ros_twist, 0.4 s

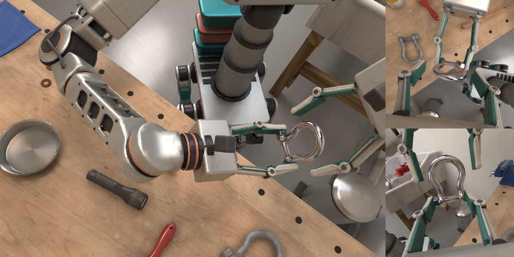R 534 -139 246, -1 98 -21, 100 1 -1, 66. L 540 -110 303, 0 -34 -94, -100 0 0, 104. Camera 673 -385 715, -38 15 -91, 14 98 11

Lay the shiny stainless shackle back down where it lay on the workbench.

right_twist: {linear: {x: -0.040, y: -0.154, z: 0.010}, angular: {x: -0.04, y: -0.11, z: 0.03}}
right_gripper: {position: 0.056}
left_twist: {linear: {x: 0.000, y: -0.001, z: 0.000}, angular: {x: 0.00, y: 0.00, z: 0.00}}
left_gripper: {position: 0.104}
